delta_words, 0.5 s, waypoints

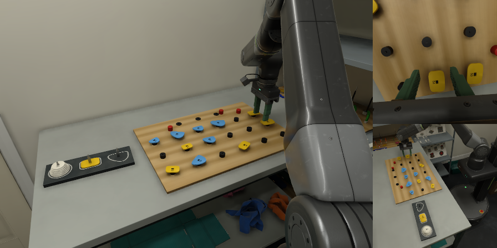R 281 451 807, -1 100 0, -30 0 95, 53. Base. Camera 519, -1 52 85, 100 2 0

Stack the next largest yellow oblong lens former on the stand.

R right 38 down 9 away 14 tipaway 0 B500500500
